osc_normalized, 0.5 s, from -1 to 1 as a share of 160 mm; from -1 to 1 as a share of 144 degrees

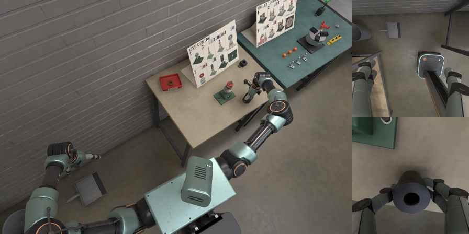R 401 -700 36, 0 0 -100, 31 -95 0, 45, tips 0 -31 145, 12 31 146, -12 32 146. L 411 361 230, 0 0 -100, 0 -100 0, 126, tips 0 75 145, 12 -74 147, -12 -74 147. Base. Camera 37 102 1248, 35 -23 -91, -48 -88 4

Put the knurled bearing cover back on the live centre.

[0.091, 0.102, 0.371, 0.001, 0.001, 0.065, 0.52, 0.000, 0.014, -0.004, 0.000, -0.015, -0.004, 0.000, -0.014, -0.007, 0.001, -0.002, 0.000, 0.000, 0.000, 0.000, -1.00, 0.000, 0.000, 0.000, 0.000, 0.000, 0.000, 0.000, 0.000, 0.000, 0.000, 0.000, 0.000]
